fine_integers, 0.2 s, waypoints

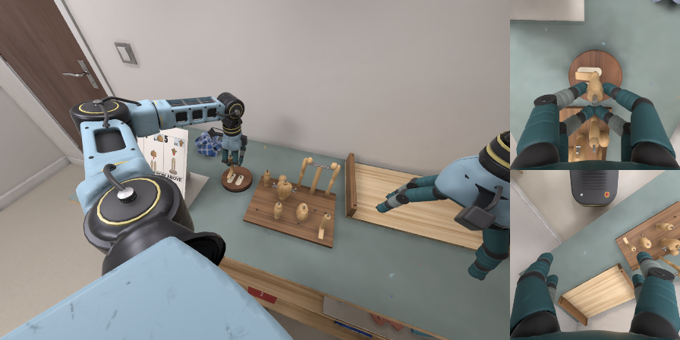R 411 7 325, 0 0 -100, 0 100 0, 112, tips 19 -66 131, 19 66 131, -19 66 131, -19 -66 131. L 373 526 110, -1 0 -100, 83 55 -1, 17, tips 19 16 131, 19 -17 131, -19 -7 128, -19 7 128. Base. Head 52 46. Camera 103 66 607, 43 55 -72, 78 -62 0
41144,660,32498,5,-31406,43,11170,1858,-6584,13116,1857,6568,13122,-1857,6568,13122,-1857,-6568,13122,37279,52559,10994,-14861,-27635,98,1712,1857,1635,13073,1857,-1697,13082,-1857,-733,12802,-1857,700,12790,0,0,0,9000,7977

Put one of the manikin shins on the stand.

41126,653,32502,7,-31408,41,11170,1858,-6583,13116,1857,6567,13122,-1857,6567,13123,-1857,-6567,13122,37307,52723,10737,-14861,-27635,100,182,1857,948,12800,1857,-604,12684,-1857,-637,12757,-1857,605,12745,1,24,-4,8989,7979
